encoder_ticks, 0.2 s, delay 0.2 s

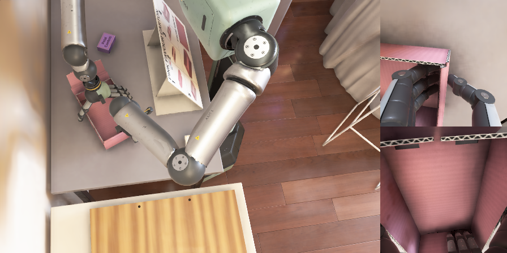R joints 79 21 -106 92 -62 -3 -26, 468 -30 33, -9 18 -98, -99 -11 7, 126, tips 0 -102 125, 23 101 129, 0 100 131, -23 100 130. L joints 72 34 -100 109 -69 -20 78, 422 103 30, 2 -11 -99, -10 99 -11, 9, tips 0 13 142, 23 -13 145, 0 -13 145, -23 -13 145. Torso joints 815. Base. Camera 534 605 1285, -24 -31 -92, -89 45 8
2950,2287,836,3099,1343,2019,1749,126,0,-102,125,23,101,129,0,100,131,-23,100,130,2868,2435,911,3292,1262,1821,2930,9,0,13,142,23,-13,145,0,-13,145,-23,-13,145,815,0,0,2048

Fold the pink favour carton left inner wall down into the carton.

2947,2288,834,3095,1347,2020,1744,126,0,-99,128,23,102,129,0,97,133,-23,100,131,2858,2484,913,3312,1328,1832,2879,0,0,-12,129,23,0,139,0,0,139,-23,-1,140,814,0,0,2048
